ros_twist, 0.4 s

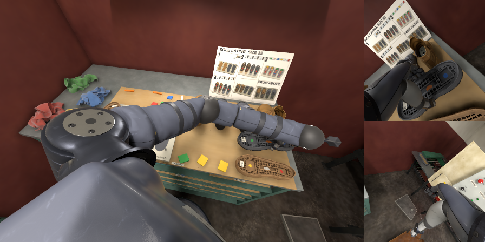R 423 -422 364, 0 0 -100, 91 -42 0, 96, tips 15 -12 123, 21 106 124, 4 106 125, -13 107 122, -28 104 102. L 602 -27 97, 0 0 -100, -84 -55 0, 72, tips 16 -4 125, 21 -90 126, 4 -93 126, -13 -93 121, -27 -84 111. Base. Head 45 53. Camera 103 51 642, 42 42 -80, 70 -71 0

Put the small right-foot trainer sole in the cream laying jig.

right_twist: {linear: {x: 0.000, y: 0.000, z: 0.000}, angular: {x: 0.00, y: 0.00, z: 0.00}}
right_gripper: {position: 0.096}
right_thumb: {thumb_x: 0.000, thumb_y: 0.000, thumb_z: 0.000}
right_index: {index_x: 0.000, index_y: 0.000, index_z: 0.000}
right_middle: {middle_x: 0.000, middle_y: 0.000, middle_z: 0.000}
right_ring: {ring_x: 0.000, ring_y: 0.000, ring_z: 0.000}
right_little: {little_x: 0.000, little_y: 0.000, little_z: 0.000}
left_twist: {linear: {x: -0.002, y: 0.002, z: 0.058}, angular: {x: 0.00, y: 0.00, z: 0.00}}
left_gripper: {position: 0.057}
left_thumb: {thumb_x: 0.000, thumb_y: 0.000, thumb_z: 0.000}
left_index: {index_x: 0.000, index_y: 0.000, index_z: 0.000}
left_middle: {middle_x: 0.000, middle_y: 0.000, middle_z: 0.000}
left_ring: {ring_x: 0.000, ring_y: 0.000, ring_z: 0.000}
left_little: {little_x: 0.000, little_y: 0.000, little_z: 0.000}
cmd_vel: {linear: {x: 0.000, y: 0.000}, angular: {z: 0.000}}
head: {pan: 0.00, tilt: 0.00}
